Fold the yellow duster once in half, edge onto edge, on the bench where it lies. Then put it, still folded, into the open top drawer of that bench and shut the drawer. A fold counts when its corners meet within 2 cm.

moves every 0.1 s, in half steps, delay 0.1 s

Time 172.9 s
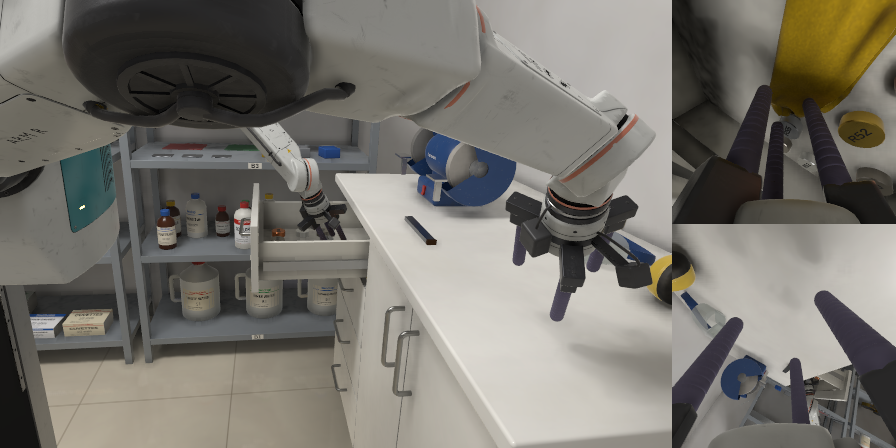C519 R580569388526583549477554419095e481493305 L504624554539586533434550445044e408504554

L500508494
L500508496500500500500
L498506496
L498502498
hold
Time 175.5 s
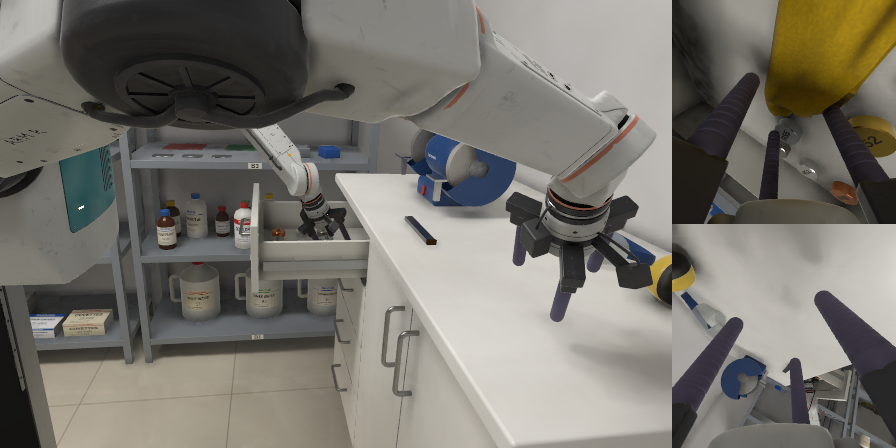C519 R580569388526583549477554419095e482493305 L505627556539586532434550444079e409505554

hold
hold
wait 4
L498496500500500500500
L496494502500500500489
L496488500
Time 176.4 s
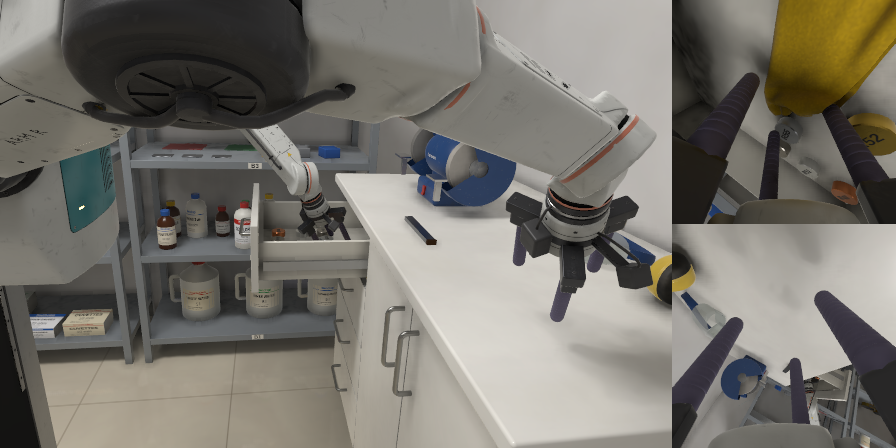C519 R580569388526583549477554419095e482493305 L504627557539587531434550444079e409505554

L496480494502500500468
L496480490500498500500
L497486488500498500488
L501496488500500500500
L503504488
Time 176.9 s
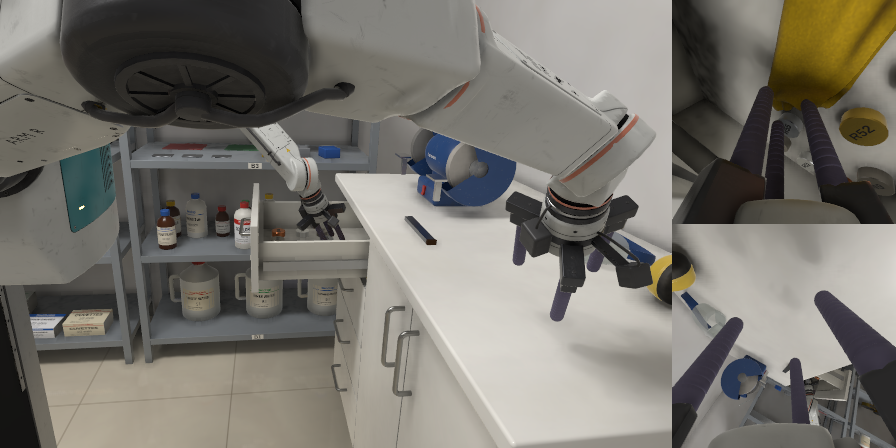C519 R580569388526583549477554419095e481493305 L504624555539587532434550444040e407504554

L502508490
L502508490
L500510492
L500508494
L500506496
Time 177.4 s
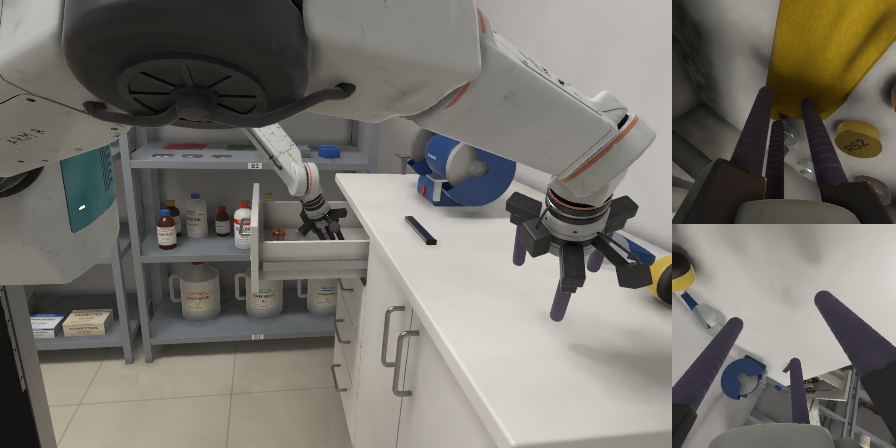C519 R580569388526583549477554419095e481493305 L505627553539587532434550444040e410504554

L498502498
hold
hold
L498500500
L498502500
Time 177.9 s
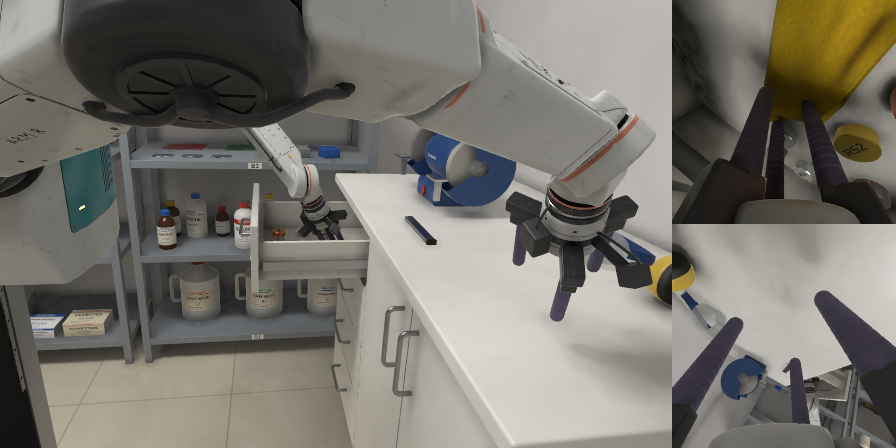C519 R580569388526583549477554419095e481493305 L505628553539587532434550444040e411505553

L498502498
L498504498
hold
L498504500
hold
hold
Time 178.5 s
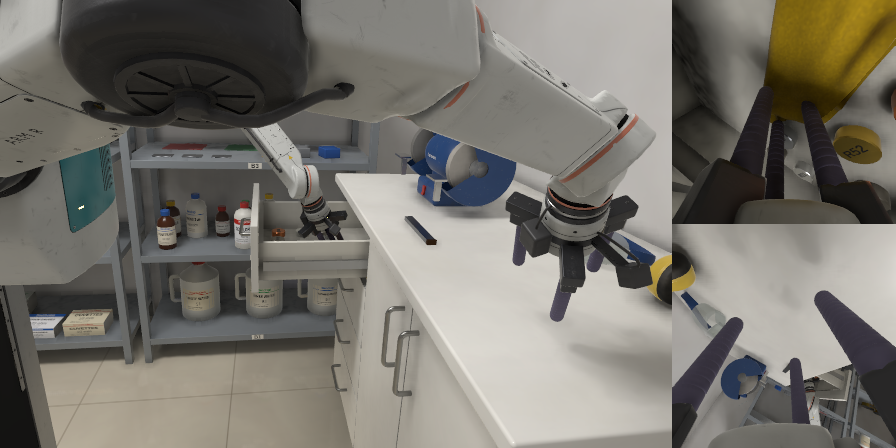C519 R580569388526583549477555419095e482493305 L505628553539587532434550444040e412505553

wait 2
L498504500500500500504
L496504502
L496504504498500500508
L496504506
L494504506500500500505
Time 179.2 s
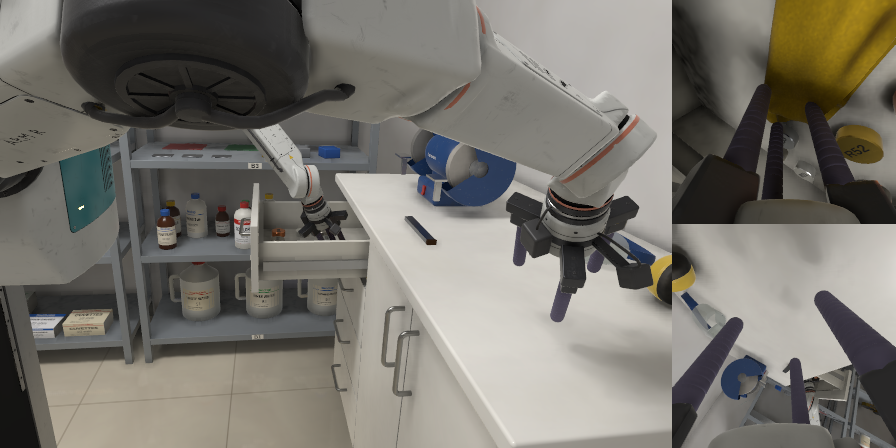C519 R580569387526583549477555419095e482493305 L505628553539587532434550444047e412505553

L494504506
L494504506500500500505
L494504508
L494506508498500500505
L496504506
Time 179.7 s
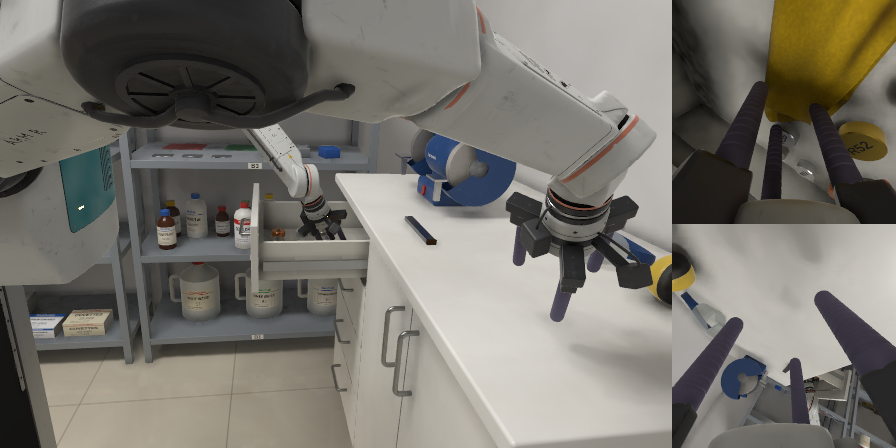C519 R580569388526583549477555419095e482493305 L505628555539587532434550444059e411505553

L494506506
hold
hold
hold
L496504502500500498504
L496504504
